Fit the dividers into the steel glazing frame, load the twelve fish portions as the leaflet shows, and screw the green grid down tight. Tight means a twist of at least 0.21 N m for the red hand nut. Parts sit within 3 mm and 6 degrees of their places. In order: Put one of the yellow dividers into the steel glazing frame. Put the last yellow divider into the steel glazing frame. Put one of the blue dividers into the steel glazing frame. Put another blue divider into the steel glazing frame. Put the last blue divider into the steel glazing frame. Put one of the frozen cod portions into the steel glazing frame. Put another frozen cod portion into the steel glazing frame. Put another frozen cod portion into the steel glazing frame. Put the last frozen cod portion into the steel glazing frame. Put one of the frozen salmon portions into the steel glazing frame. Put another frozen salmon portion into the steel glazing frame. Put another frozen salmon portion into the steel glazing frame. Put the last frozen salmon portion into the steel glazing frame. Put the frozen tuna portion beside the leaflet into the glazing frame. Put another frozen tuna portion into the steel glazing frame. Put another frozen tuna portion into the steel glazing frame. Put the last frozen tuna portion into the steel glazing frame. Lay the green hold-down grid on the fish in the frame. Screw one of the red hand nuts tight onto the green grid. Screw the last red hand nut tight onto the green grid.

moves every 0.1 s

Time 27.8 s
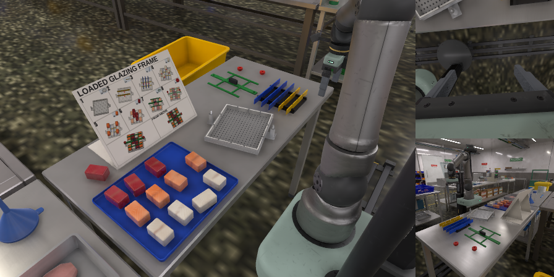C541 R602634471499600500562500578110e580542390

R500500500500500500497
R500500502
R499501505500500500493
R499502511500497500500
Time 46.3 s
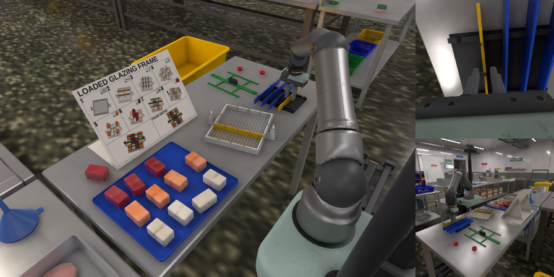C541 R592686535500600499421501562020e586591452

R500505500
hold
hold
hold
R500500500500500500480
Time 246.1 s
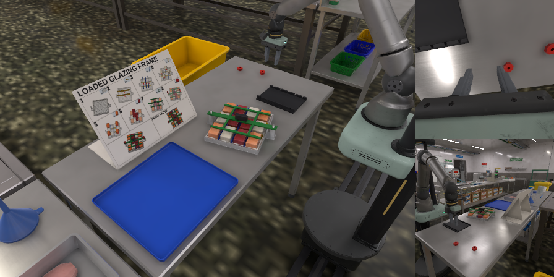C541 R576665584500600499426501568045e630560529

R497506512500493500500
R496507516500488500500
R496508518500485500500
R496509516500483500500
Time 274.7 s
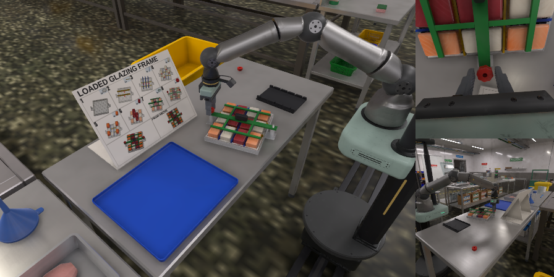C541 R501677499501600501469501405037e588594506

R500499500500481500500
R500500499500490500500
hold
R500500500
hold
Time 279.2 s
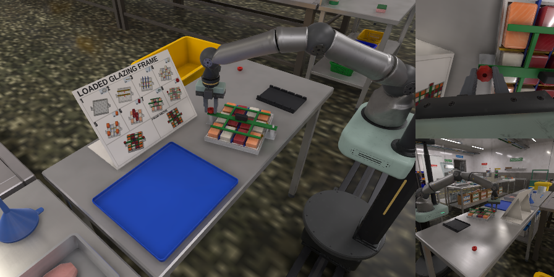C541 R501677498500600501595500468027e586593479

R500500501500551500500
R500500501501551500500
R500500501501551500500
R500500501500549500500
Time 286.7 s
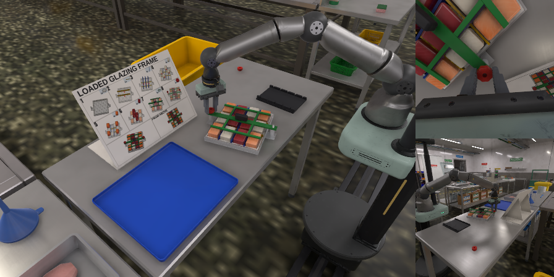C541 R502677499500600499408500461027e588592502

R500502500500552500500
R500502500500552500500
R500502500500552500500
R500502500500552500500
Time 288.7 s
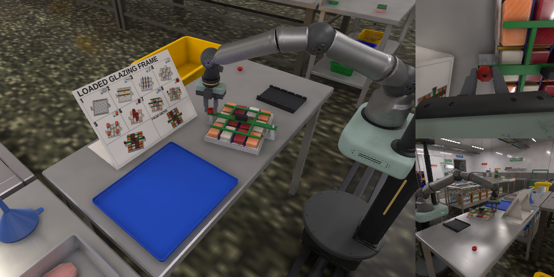C541 R501677498499600501591501460027e586593479

R500500501500552500500
R500500501500551500500
R500500501500551499500e498508488
R500500501500549499500
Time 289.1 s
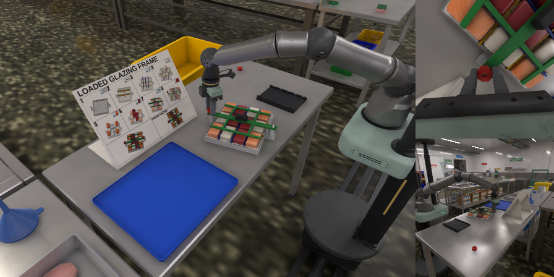C541 R501677498501600500536500407027e586595475

R500500500500543500500
R500500500501536500500
R500500500501527500500
R500500500500518500500
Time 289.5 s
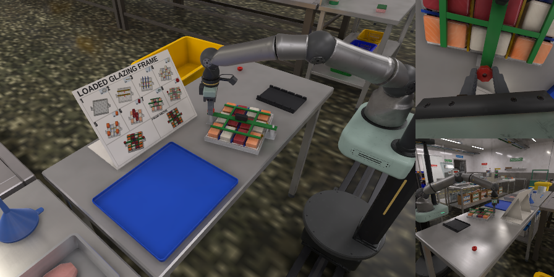C541 R501677498501600500487500401027e585597472

R500500500500509500500
R500500500500503500500
hold
hold
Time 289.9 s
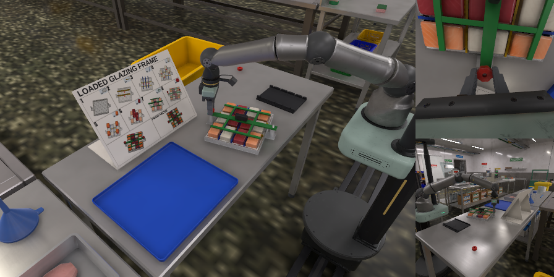C541 R501677498501600500482500402027e585597471

R500500500500500500510
hold
hold
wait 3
R500500500500492500500
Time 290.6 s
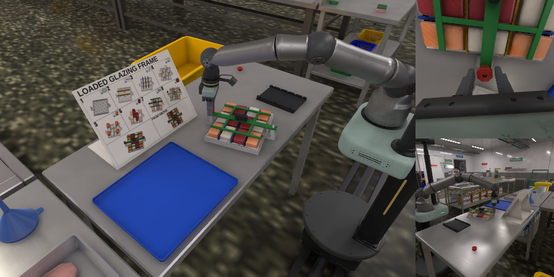C541 R501677498501600500482500402037e585597471

R500500500500484500500
R500500500500476500500
R500500500500467500500
R500500501500459500500
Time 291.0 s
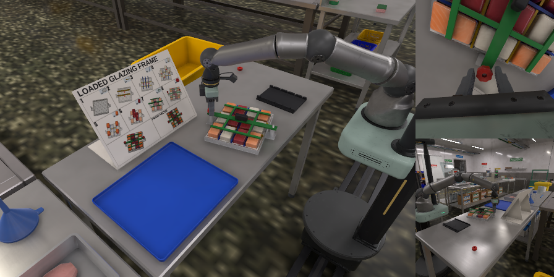C541 R501677498501600501518500402037e586596473

R500501500500452500500
R500500500500449500500
R500500500500450500500
R500500500500450500500
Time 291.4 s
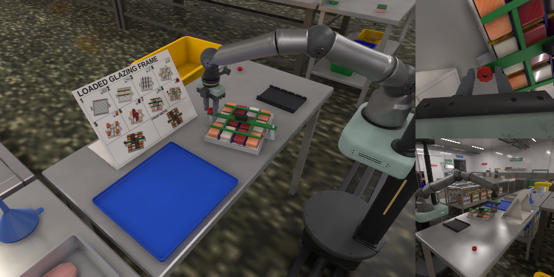C541 R501677498500600501581501441037e586594477

R500500500500449500500
R500499500500449500500
R500500500500449500500
R500500500500449500500e499499506
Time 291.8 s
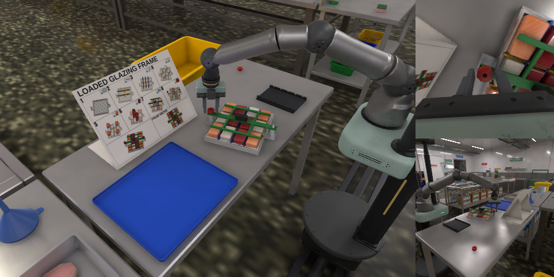C541 R501677497499600501599501515037e587592482

R500500500500449500500
R500500500500449500500
R500500501500449500500
R500500500500449500500
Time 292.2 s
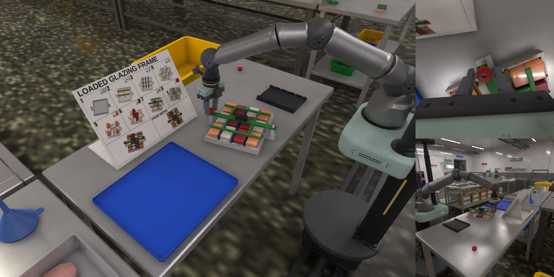C541 R501677497499600500559501581037e587591485

R500500499500450500500
R500500500500450500500
R500500501500449500500
R500500500500449500500
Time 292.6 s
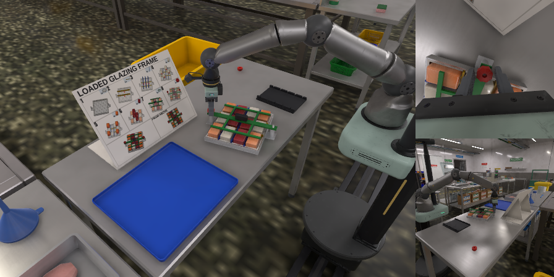C541 R502677498499600499485501599037e587591490

R500500500501449500500
R500500500501449500500
R500500500500449499500
R501500501500449499500
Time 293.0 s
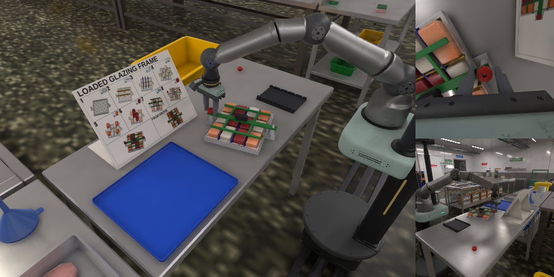C541 R502677498500600499420500560037e587591495

R501500500500449500500
R500499499500450500500
R499500500500450500500
R499500500500449500500
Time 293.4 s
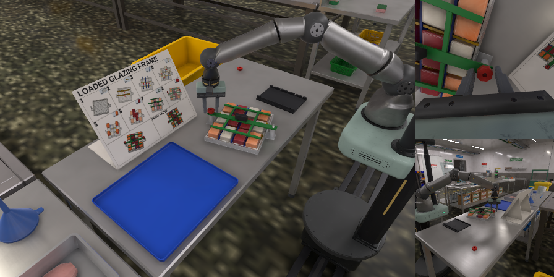C541 R502677498501600500401501486037e588592500

R500499501500449500500
R500500500500449500500
R500501501500451500500
R500500500499456500500
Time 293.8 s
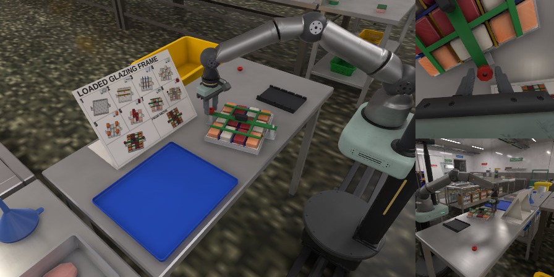C541 R501677499501600500439501421037e588593504

R500500500499463500500
R500500500500472500500
R500501500500481500500
R500501499500490500500
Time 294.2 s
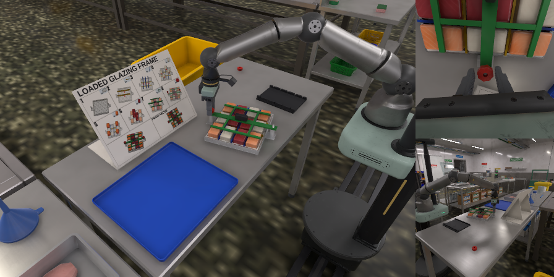C541 R501677499501600500480500402037e588594507

R500500500
hold
hold
R500500500500500500497
hold
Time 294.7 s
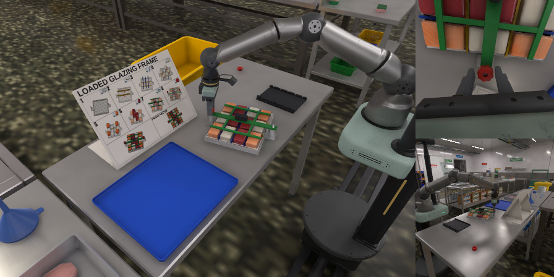C541 R501677499501600500482500402037e588594507

hold
R500500500500500500497
hold
R500500500500500500497
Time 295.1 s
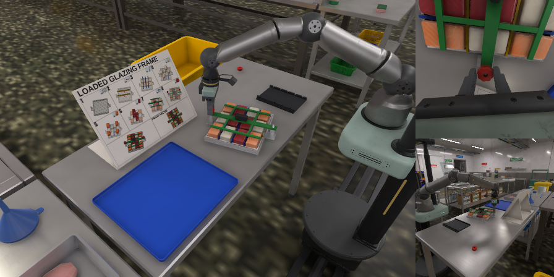C541 R501677499501600500482500402031e588594507

hold
R500500500500500500497
hold
R500500501500500500497
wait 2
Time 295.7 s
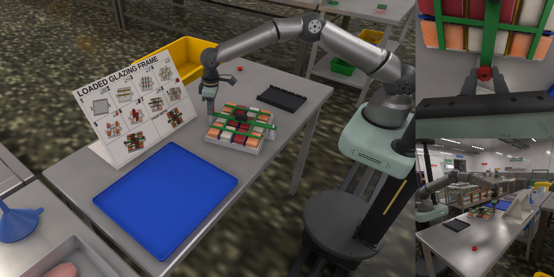C541 R501677499501600500482500402027e588594507

R500501501500507500500
R501502501500515500500
R501502501500523500500
R501502501500531500500
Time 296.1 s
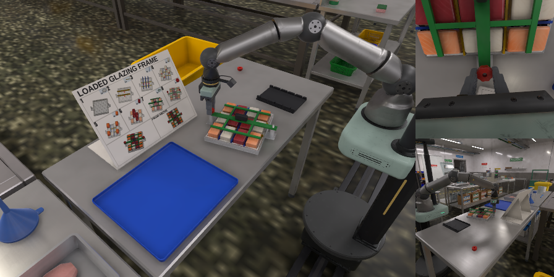C541 R501677499501600500462500407027e588594506

R501502500500539500500
R501502500500546500500
R500502500500549499500
R500502501500551499500e498498486
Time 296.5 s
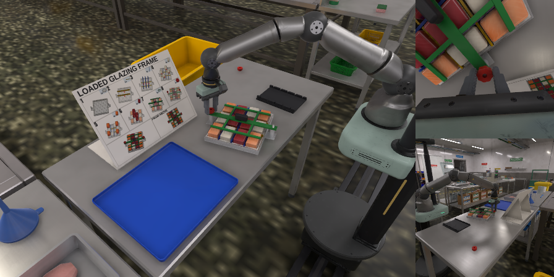C541 R501677499501600500414500449030e588592502

R500502501500551500500
R501502500500552500500
R501501500500551500500
R501501500500550500500
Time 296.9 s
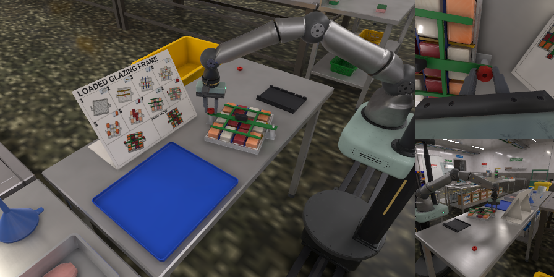C541 R502678498500600499403500522029e588591497

R500500501500551500500
R500500501500551500500
R500500501500551500500
R499500500500551500500
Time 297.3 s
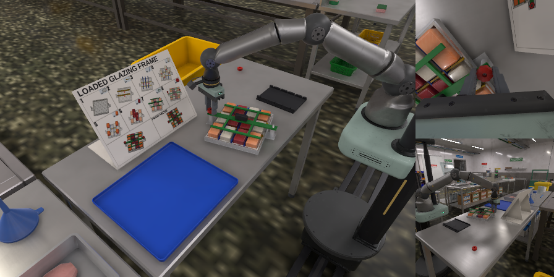C541 R502678498500600499445501584029e587591493

R499499500500551500500
R499499500500551500500
R499499500501551500500
R499499500501550500500
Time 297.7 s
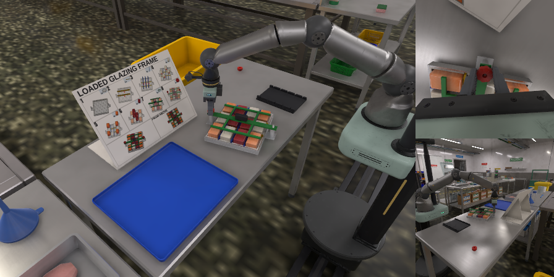C541 R502678497500600500519500598029e587591488

R500500500500550501500
R500500500500550501497
R500500500500550500500
R500501500500548500497
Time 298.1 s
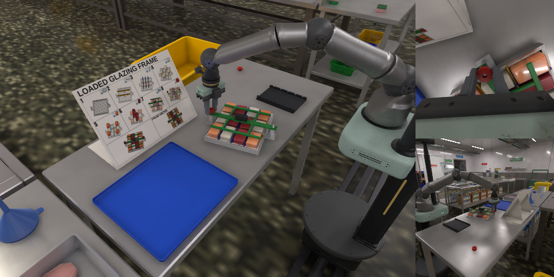C541 R501678497499600500581501558029e587592484

R500501500500542500500
R500501499500535500500
R500501500500527500507
R499500500500519500500
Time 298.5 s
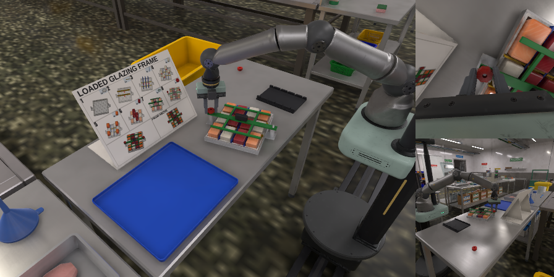C541 R501678497499600501599500512029e586592481

R499500500500510500507
R499500500500503500507
hold
R499500499500499500507
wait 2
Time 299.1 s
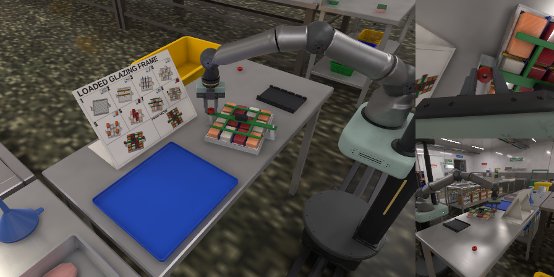C541 R501678498500600501600500499028e586593481

R500500499500501501505
R500500499500503501500
R500500499499505500500e499503496
R499500499499506500500
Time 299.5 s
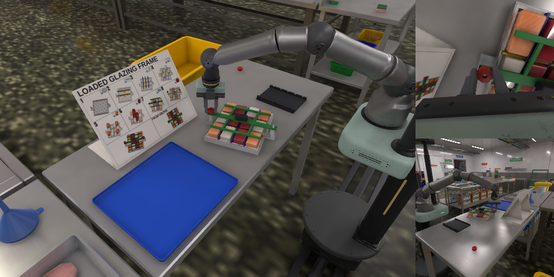C541 R501678498500600501600500494027e586593480

R500500499500507500500
R500500500500508500500
R500500500500509500500
R499500500500509500500
